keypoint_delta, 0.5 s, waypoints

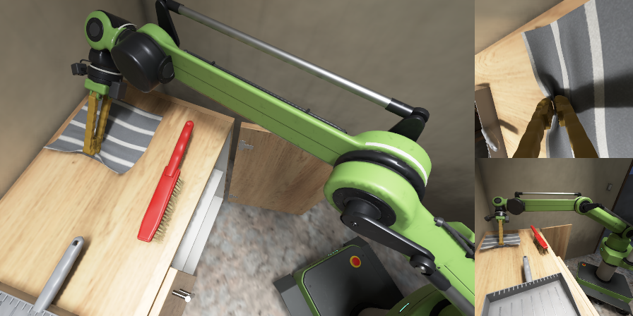R -296 559 288, -28 70 -66, 21 72 67, 1. Camera 1384, 8 90 44, 100 -9 0

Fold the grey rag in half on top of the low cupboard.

R518500531486486495485494500
